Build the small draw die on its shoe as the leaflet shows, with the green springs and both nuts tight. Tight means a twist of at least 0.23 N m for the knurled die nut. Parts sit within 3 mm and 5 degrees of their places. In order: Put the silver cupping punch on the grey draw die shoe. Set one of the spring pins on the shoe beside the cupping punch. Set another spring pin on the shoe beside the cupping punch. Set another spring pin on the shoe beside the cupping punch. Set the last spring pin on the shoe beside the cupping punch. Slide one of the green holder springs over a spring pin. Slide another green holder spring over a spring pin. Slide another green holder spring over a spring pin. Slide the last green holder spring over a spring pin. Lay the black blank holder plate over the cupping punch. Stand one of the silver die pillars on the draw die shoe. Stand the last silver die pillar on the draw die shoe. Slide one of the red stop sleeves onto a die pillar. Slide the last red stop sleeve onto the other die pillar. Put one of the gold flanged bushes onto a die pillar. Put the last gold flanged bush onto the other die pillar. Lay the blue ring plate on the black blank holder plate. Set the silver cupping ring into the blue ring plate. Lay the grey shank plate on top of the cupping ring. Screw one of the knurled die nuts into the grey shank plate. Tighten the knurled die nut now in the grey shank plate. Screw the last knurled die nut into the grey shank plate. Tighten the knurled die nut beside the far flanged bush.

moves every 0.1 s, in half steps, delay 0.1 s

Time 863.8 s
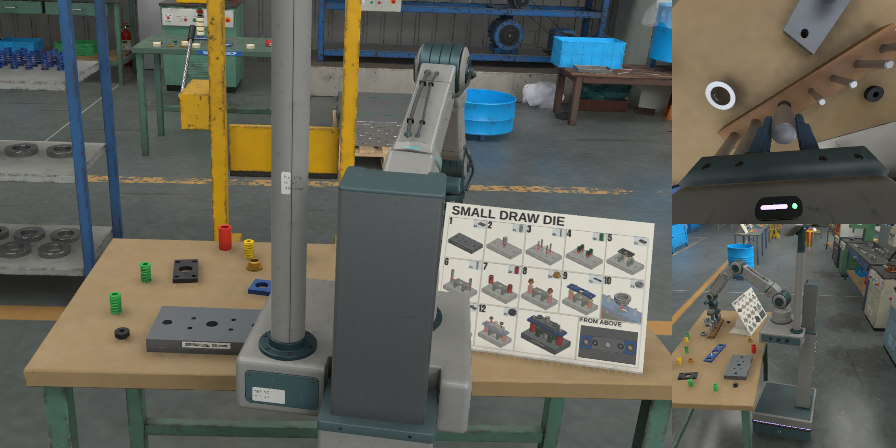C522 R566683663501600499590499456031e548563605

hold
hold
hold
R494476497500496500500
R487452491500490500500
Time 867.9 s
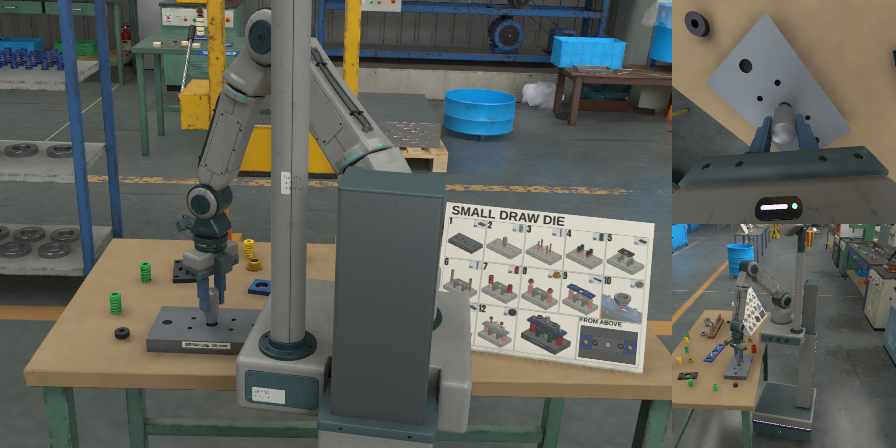C522 R438684590500600501559500581031e473546575

R498510502
R500510502
R498514502
R498520500
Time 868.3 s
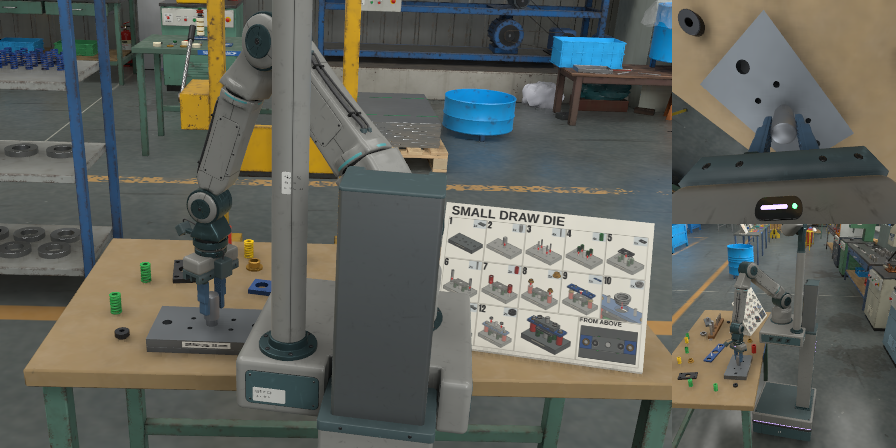C522 R438686590500600501559500581031e472548576

R496514502500500500500
R498510502
hold
hold
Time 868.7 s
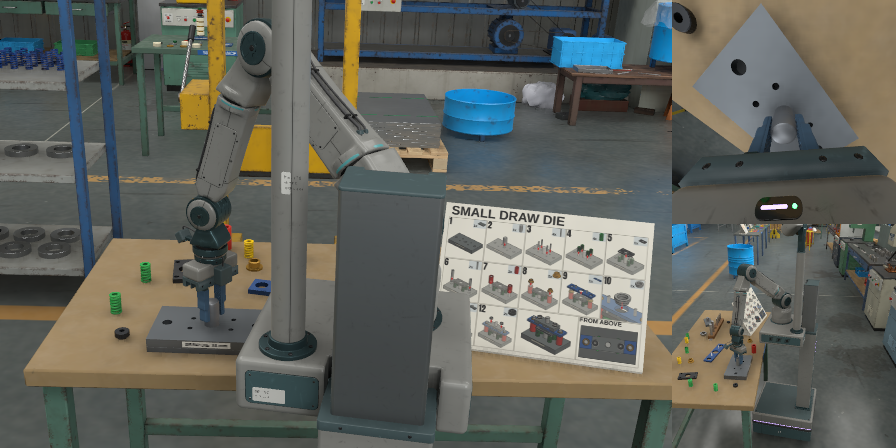C522 R438690590500600500559500581031e470551577

R498502500500500502515
R498502500500500502513
hold
R500500500
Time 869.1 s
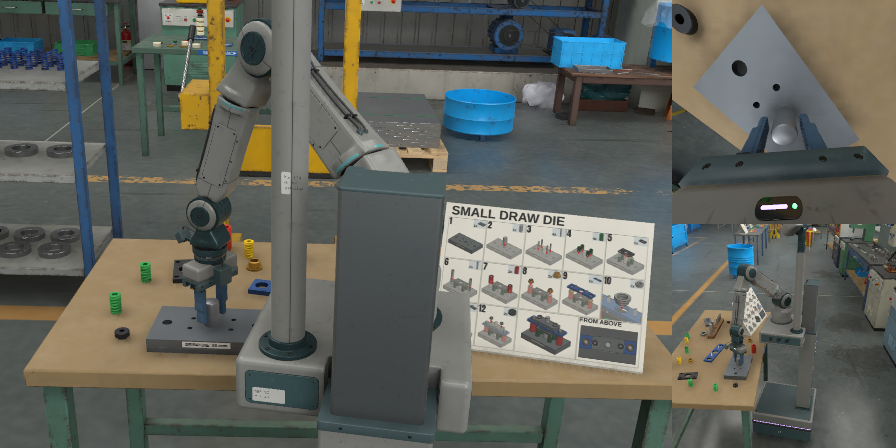C522 R438690590500600500559500581044e469551577

hold
hold
R502478500
R504454500
R506432501
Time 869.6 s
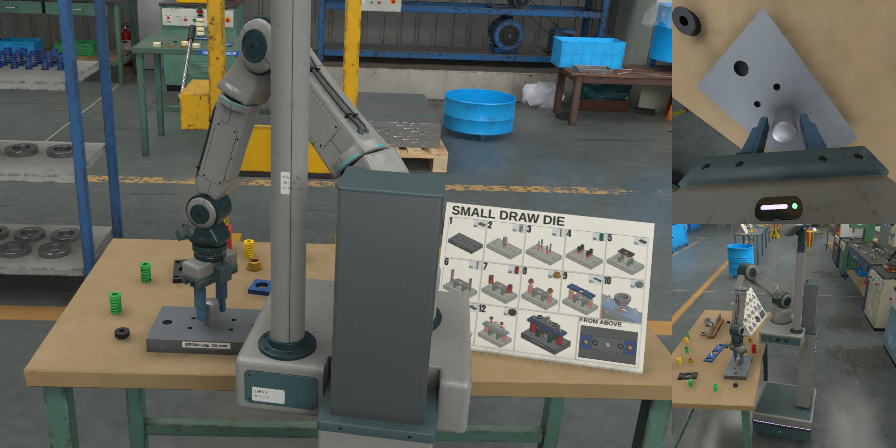C522 R438685590500600500559500581044e472548576

R506424501500502500500
R521430510500508500500
R544442518500516498500
R578454535500522498500
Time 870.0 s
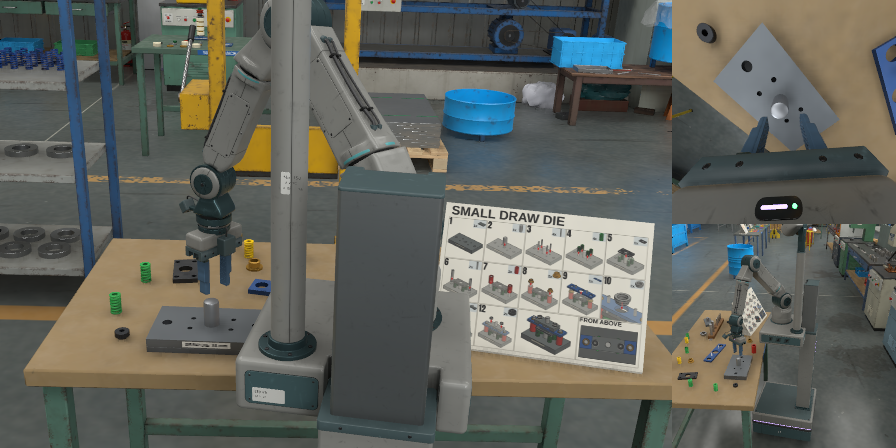C522 R443671592500600501564500577044e483538572

R605462548500528500482
R623470553500530500500
R629476552500530500500
R628482554500530500500
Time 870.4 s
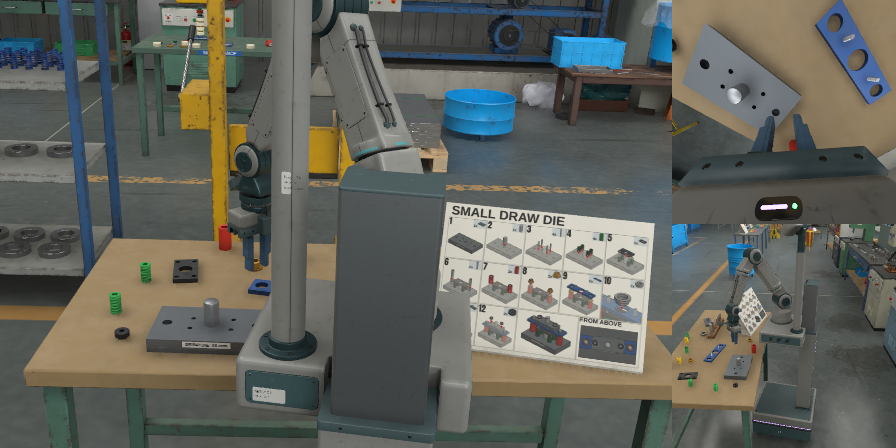C522 R467664603500600501578500562026e499531572

R624486557498530500500
R622486559498530498500
R620484561500532498500
R620488561500532498500
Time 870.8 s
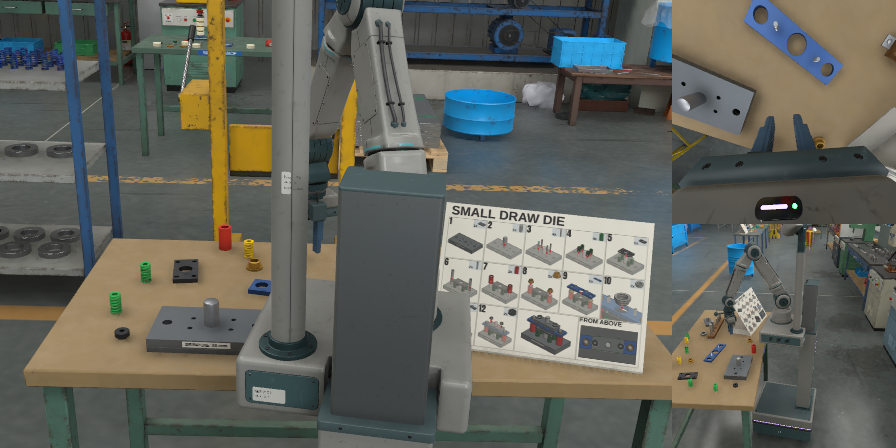C522 R492661615500600500590500543026e513529574

R620492559500532500500
R622496557500530500500
R623496553502530498500
R625498550500532498500
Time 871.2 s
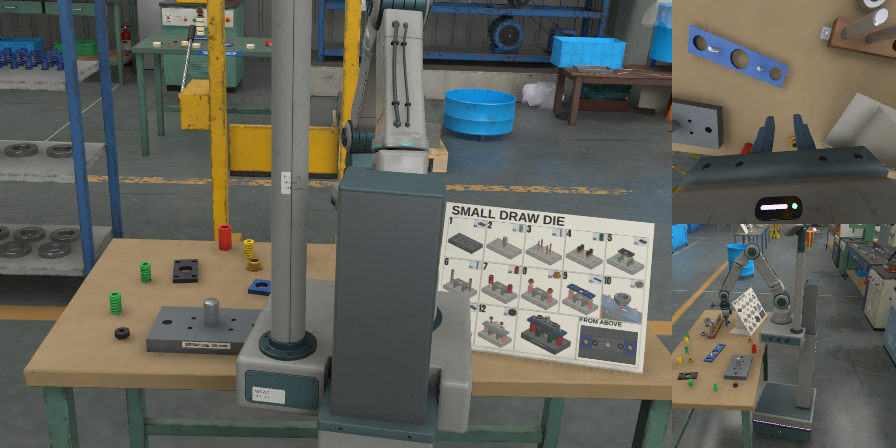C522 R515660626500600500597500524026e522530577

R625500550500532500500
R625504549500532500500
R623506549500532500500
R625506549500532498500
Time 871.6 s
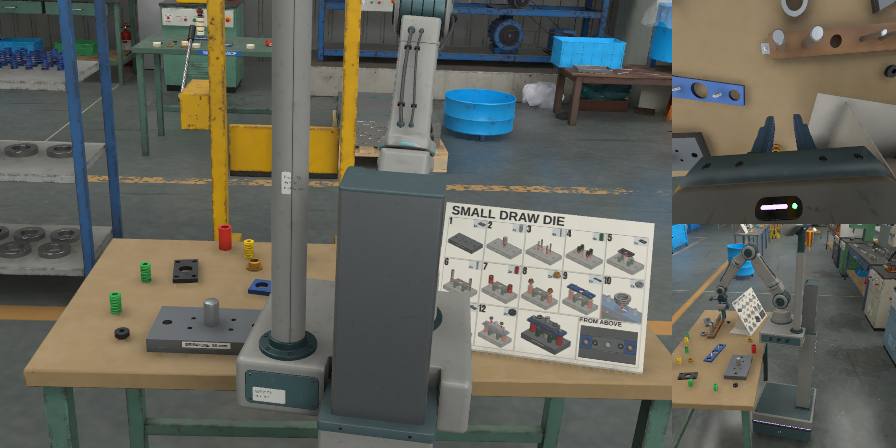C522 R544660638500600499600500498026e536535583

R629504550500532498500
R631506548502532500500
R631510546502532500500
R627512546500532500500
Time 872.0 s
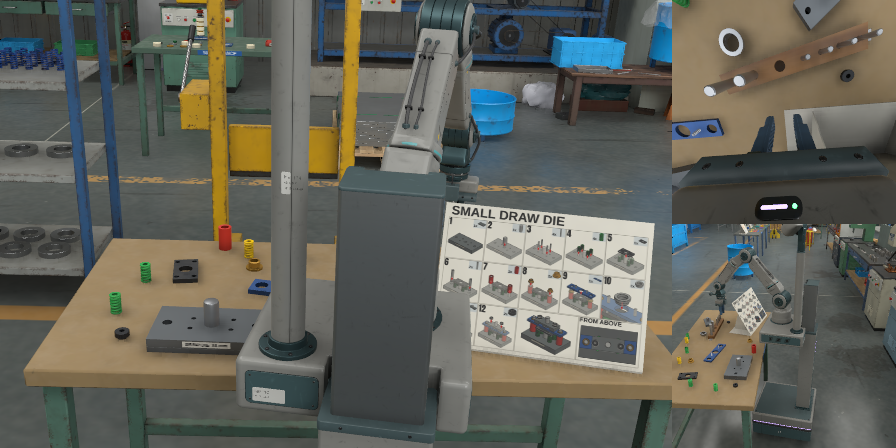C522 R571662648500600500597500474026e548544590

R623512549500532498500
R617516545500530498500
R612522542502528500500
R600526535502526500500
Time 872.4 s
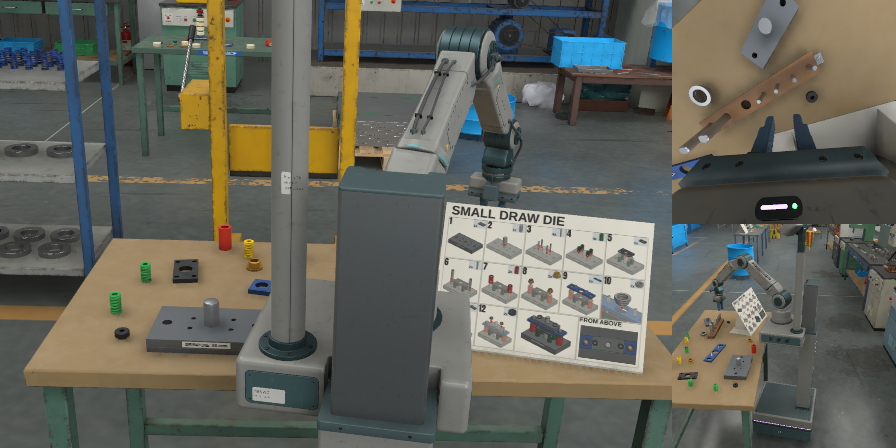C522 R593664657500600499590499456026e557554595

R583530528500522498500
R558534523500518498500
R538536517502512500500
R521528510502506500500
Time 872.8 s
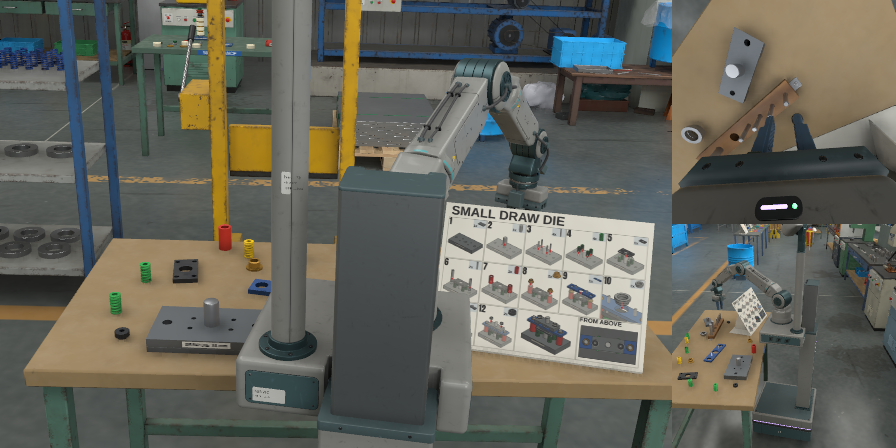C522 R610672664500600499581500442026e567571601

R509518505
R500510502
hold
hold
